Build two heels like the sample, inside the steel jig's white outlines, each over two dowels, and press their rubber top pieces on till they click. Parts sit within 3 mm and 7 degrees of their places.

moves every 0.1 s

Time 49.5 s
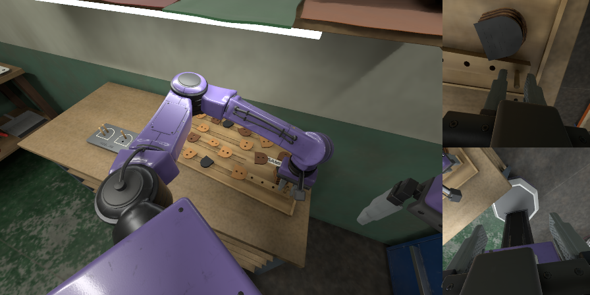C551 R562572263500600500565500424094e572509180 L553640317500600500588500452027e478571352 E550551

hold
hold
hold
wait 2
L500492500
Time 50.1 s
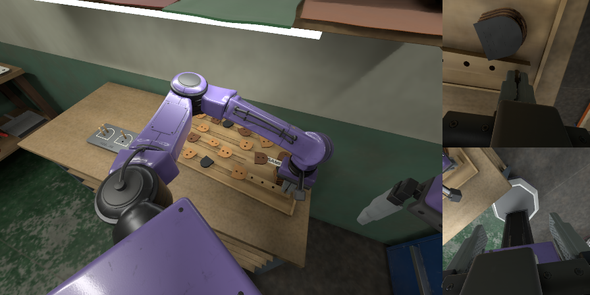C551 R562572263500600500565500424094e572509180 L553639317500600500588500452006e478571352 E550551

L500482500
L500466500
L498456501e494480499
L490457504
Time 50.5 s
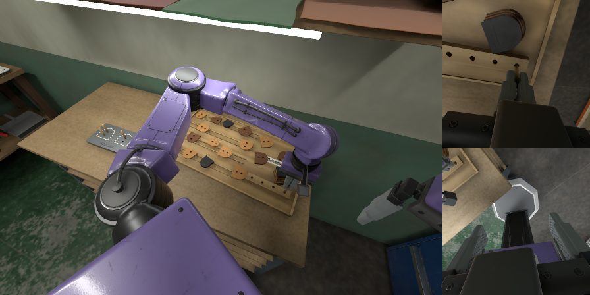C551 R562572263500600500565500424094e572509180 L553631317500600500588500453006e477567352 E550551

L477467508
L457480515
L439489521500499501500e433504503
L424495526e415514498
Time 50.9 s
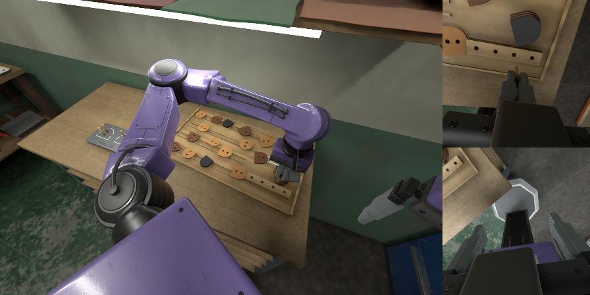C551 R562572263500600500565500424094e572509180 L542622321501600500588500453006e464563353 E550551

L417498529
L414500531500499501500
L413501532500498501500
L413502531
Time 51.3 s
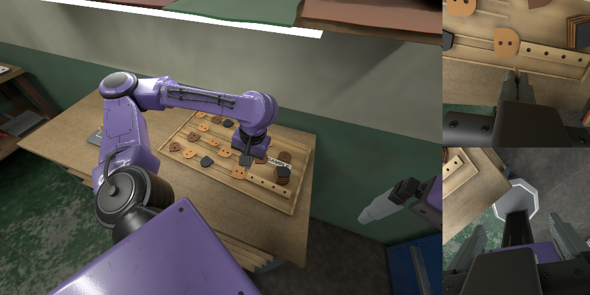C551 R562572263500600500565500424094e572509180 L516621330501600500589499454006e433570347 E550551

L412503530
L413503531500498502500
L413502532
L414501532500498502500
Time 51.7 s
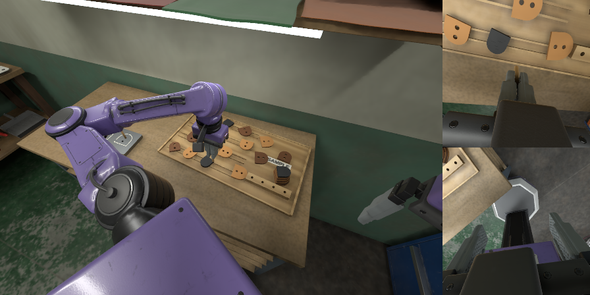C551 R562572263500600500565500424094e573509180 L488622341501600500590499456006e406582326 E550551

L414501531500498502500
L414500531
L414499530500498501500
L413499530500497501500
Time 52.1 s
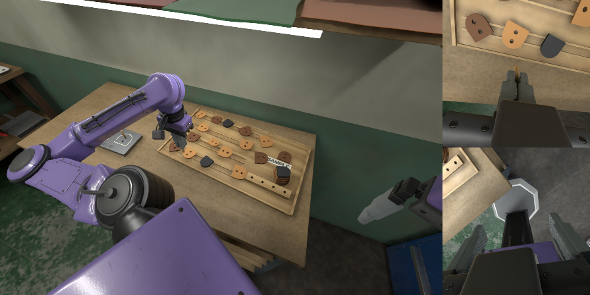C551 R562572263500600500565500424094e572509180 L461621351501600500590499457006e395590304 E550551

L412500531
L412500532500497502500e495506470
L412501533e496499480
L413500533500497502500e497497489
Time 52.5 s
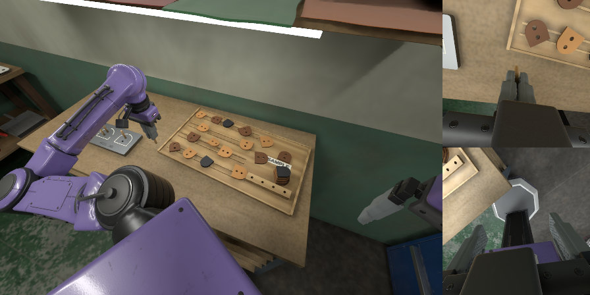C551 R562572263500600500565500424094e572509180 L434621361501600500592499460006e393593292 E550551

L414500532e498496496
L420500529501498501500e500498503
L427502526501498501500
L436505523
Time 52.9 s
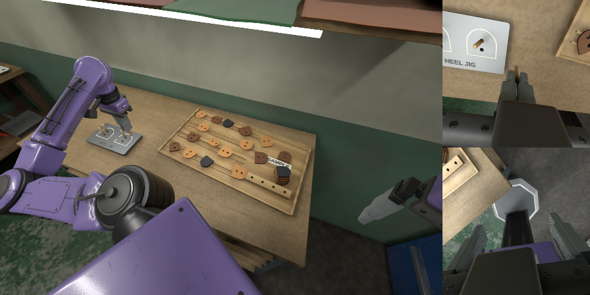C551 R562572263500600500565500424094e572509180 L408621371501600500592499462006e393592292 E550551

L446509520
L461517514e503506508
L476524509
L489528504
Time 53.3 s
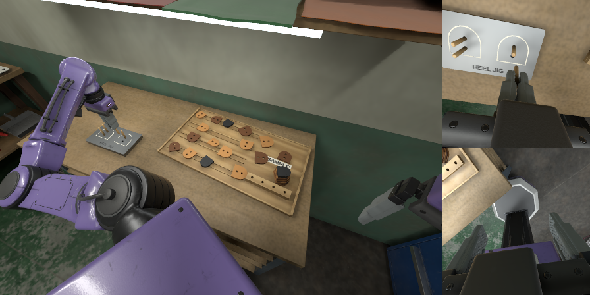C551 R562572263500600500565500424094e572509180 L394626376501600500593499463006e394594295 E550551

L496526502
L499521500
L500515500500499500500
L500509500
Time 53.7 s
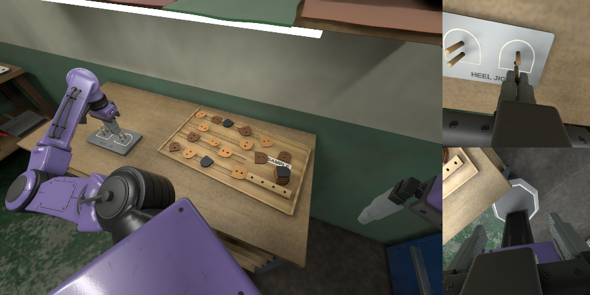C551 R562572263500600500565500424094e572509180 L393633376500600500593500463006e395598295 E550551

hold
hold
hold
hold
L500502500
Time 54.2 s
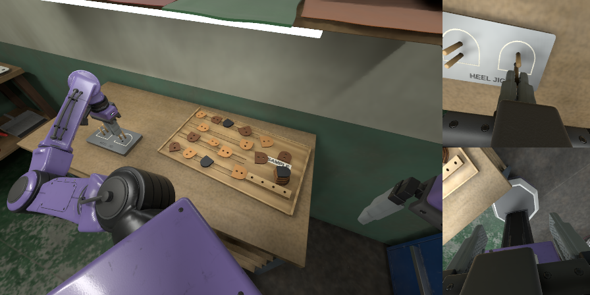C551 R562572263500600500565500424094e572509180 L393634376500600500593500463006e395599295 E550551

L500505500
L500507499
L500506499
L500506499
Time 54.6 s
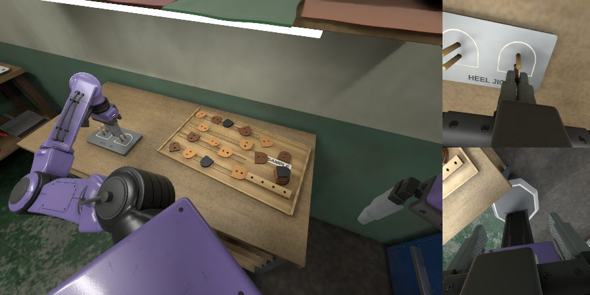C551 R562572263500600500565500424094e572509180 L393636376500600500593500464006e396599294 E550551

L500505500
L500506500e503507500
L500505500
L500504500
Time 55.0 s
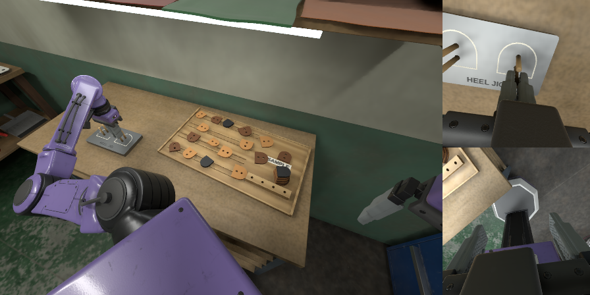C551 R562572263500600500565500424094e572509180 L393638376500600500593500463006e396601294 E550551

hold
hold
hold
L500502500
L500503500
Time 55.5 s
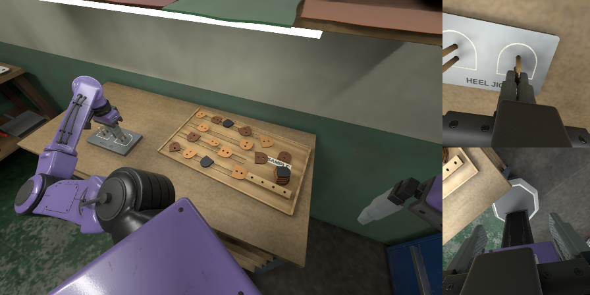C551 R562572263500600500565500424094e572509180 L393639376500600500593500463006e397602295 E550551

L500504500
L500504500500500500515
hold
hold
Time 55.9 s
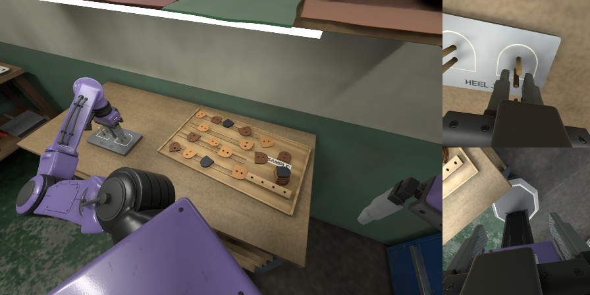C551 R562572263500600500565500424094e572509180 L393640376500600500593500463021e397602294 E550551

hold
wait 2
L500491500
L502483500
L510475500500502500500
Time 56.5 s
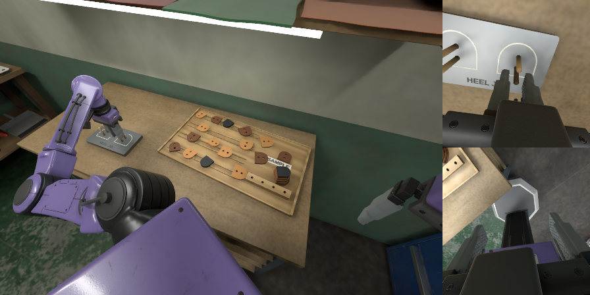C551 R562572263500600500565500424094e572509180 L393637376500600500593500463021e396601294 E550551

L523474501500504500540e495485503
L545479501500508500540e497488506
L566486501500511500540e498489508
L582494500500514500518e500491513
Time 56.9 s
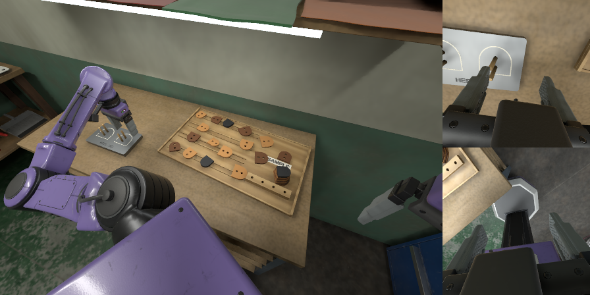C551 R562572263500600500565500424094e572509180 L407631377500600501590500455080e395597296 E550551

L590498500500517500500e502491519
L594500498500519500500e505491527
L596499498499520499500e509490536
L596499498499521499500
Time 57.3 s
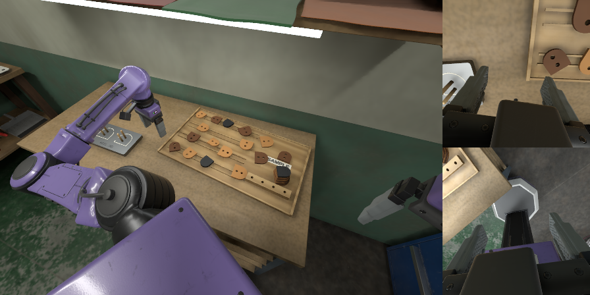C551 R562572263500600500565500424094e572509180 L437630376499600500579501438080e396593303 E550551

L595498499500522499500
L595498501500523499500
L596499502500523499500
L597499502500523499500
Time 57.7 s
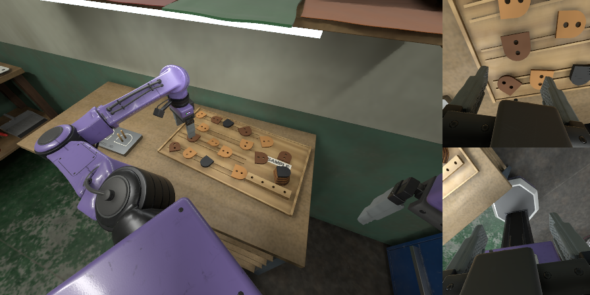C551 R562572263500600500565500424094e572509180 L467630377499600500561500421080e403588320 E550551

L598499501500523499500
L597500501500523499500
L596500501500523499500
L597501501501522499500
